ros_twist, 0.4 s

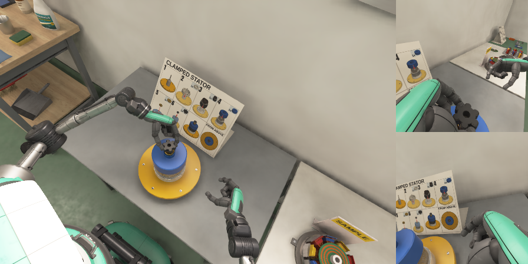R 462 -213 202, 15 80 -58, 98 -18 0, 35, tips 15 12 124, 15 81 125, 6 44 74, -10 41 66, -21 39 59. L 485 3 241, -44 -57 -69, -77 64 -5, 21, tips 17 -21 124, 15 -69 125, 6 -45 62, -10 -43 56, -22 -42 51. Base. Camera 202 -225 932, 48 21 -85, 54 -84 10

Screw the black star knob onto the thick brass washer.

right_twist: {linear: {x: 0.001, y: 0.000, z: -0.001}, angular: {x: 0.00, y: 0.00, z: 0.00}}
right_gripper: {position: 0.035}
right_thumb: {thumb_x: 0.000, thumb_y: 0.000, thumb_z: 0.000}
right_index: {index_x: 0.000, index_y: 0.000, index_z: 0.000}
right_middle: {middle_x: 0.000, middle_y: 0.000, middle_z: 0.000}
right_ring: {ring_x: 0.000, ring_y: 0.000, ring_z: 0.000}
right_little: {little_x: 0.000, little_y: 0.000, little_z: 0.000}
left_twist: {linear: {x: -0.002, y: 0.001, z: -0.001}, angular: {x: 0.04, y: -0.11, z: -0.08}}
left_gripper: {position: 0.026}
left_thumb: {thumb_x: -0.001, thumb_y: 0.020, thumb_z: 0.002}
left_index: {index_x: -0.002, index_y: -0.020, index_z: 0.001}
left_middle: {middle_x: 0.000, middle_y: 0.001, middle_z: 0.003}
left_ring: {ring_x: 0.000, ring_y: 0.000, ring_z: 0.000}
left_little: {little_x: 0.000, little_y: 0.000, little_z: 0.000}
cmd_vel: {linear: {x: 0.000, y: 0.000}, angular: {z: 0.000}}
